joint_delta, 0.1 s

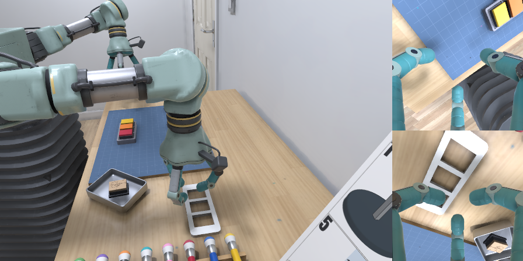R joints 100 34 -102 54 -114 108 -27, 631 -336 48, -1 0 -100, -98 -19 1, 33, tips 0 -25 132, 21 12 132, -21 12 132. L joints 108 56 -89 129 -99 90 -31, 387 167 126, 10 -33 -94, 17 -92 34, 65, tips 0 40 147, 35 -20 146, -35 -20 147. Torso joints 255. Base. Camera 668 -758 412, -3 88 -47, 100 2 -3

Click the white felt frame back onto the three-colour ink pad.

R490505503510499489510501t500501499i500501500m499500500 L500500500500500500500501t500500500i500500500m500500500 B500500500
